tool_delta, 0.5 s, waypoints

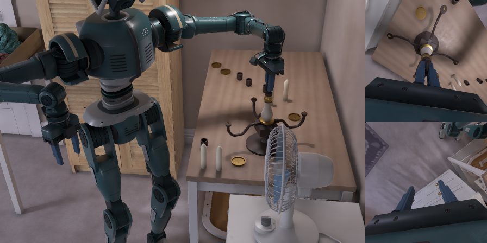R -385 858 1154, 7 100 -6, 58 1 81, 60. L 299 850 1538, 0 100 0, -35 0 94, 7. Base. Camera 1940, -2 54 84, 100 3 0

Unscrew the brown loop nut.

R500500500 L501499502500500429497 B500500500
